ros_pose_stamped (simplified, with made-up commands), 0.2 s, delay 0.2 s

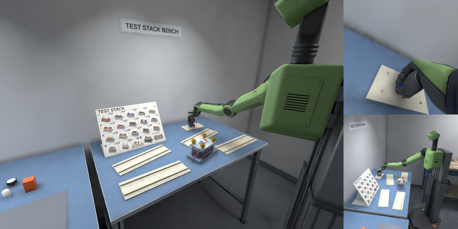R 664 -460 25, 0 0 -100, 76 -65 0, 7, tips 15 35 124, 24 56 126, 6 59 125, -10 41 63. Base. Camera 106 692 559, 52 -79 -32, -83 -55 1
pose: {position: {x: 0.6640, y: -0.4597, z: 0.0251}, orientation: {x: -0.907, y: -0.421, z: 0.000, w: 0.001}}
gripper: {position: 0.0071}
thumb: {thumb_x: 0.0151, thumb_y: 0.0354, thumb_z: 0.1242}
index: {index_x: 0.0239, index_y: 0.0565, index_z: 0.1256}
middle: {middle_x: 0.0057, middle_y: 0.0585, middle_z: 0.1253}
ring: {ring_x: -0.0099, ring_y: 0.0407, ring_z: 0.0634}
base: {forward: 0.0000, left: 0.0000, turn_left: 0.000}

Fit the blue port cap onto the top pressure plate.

pose: {position: {x: 0.6637, y: -0.4590, z: 0.0318}, orientation: {x: -0.907, y: -0.421, z: 0.000, w: 0.000}}
gripper: {position: 0.0000}
thumb: {thumb_x: 0.0161, thumb_y: 0.0481, thumb_z: 0.1202}
index: {index_x: 0.0223, index_y: 0.0493, index_z: 0.1229}
middle: {middle_x: 0.0054, middle_y: 0.0517, middle_z: 0.1221}
ring: {ring_x: -0.0099, ring_y: 0.0408, ring_z: 0.0594}
